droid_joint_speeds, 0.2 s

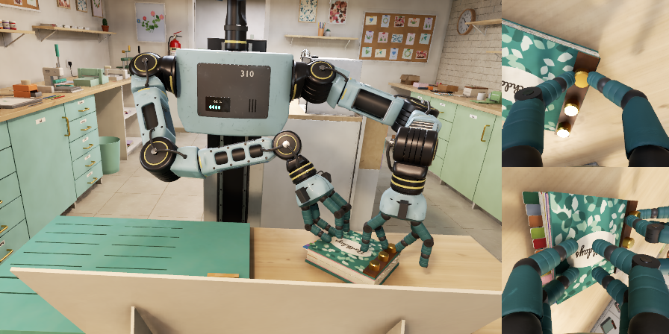R joints 44 -10 -75 88 20 -72 33, 390 248 59, 39 51 -77, 47 61 64, 14, tips 19 -15 131, 19 15 131, -19 15 131, -19 -15 131. L joints 45 67 -49 103 -106 92 95, 450 354 58, 0 0 -100, 41 91 0, 9, tips 19 8 132, 19 -17 134, -19 -56 131, -19 56 131. Torso joints 684. Base. Camera 1062 39 441, -94 2 -33, 0 100 4

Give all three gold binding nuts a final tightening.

[0.00, 0.00, 0.00, 0.00, 0.00, 0.00, 0.00, 0.73, 0.000, 0.003, 0.005, 0.000, 0.000, 0.000, 0.000, 0.000, 0.000, 0.000, 0.000, 0.000, 0.03, -0.02, -0.02, 0.03, -0.03, 0.03, -0.27, 1.00, -0.003, 0.002, 0.005, 0.000, 0.000, 0.000, 0.000, 0.000, 0.000, 0.000, 0.000, 0.000, 0.000, 0.000, 0.000, 0.00]
